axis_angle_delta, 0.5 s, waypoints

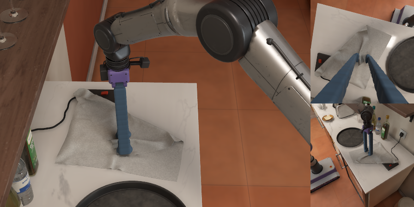R 657 -640 948, 0 -4 -100, -14 99 -4, 38. Camera 508 482 2085, 3 -75 -66, -100 -3 -1

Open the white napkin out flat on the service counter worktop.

position: 0.0 0.1 -1.2; rotation: -0.68 -0.72 0.14 0.2
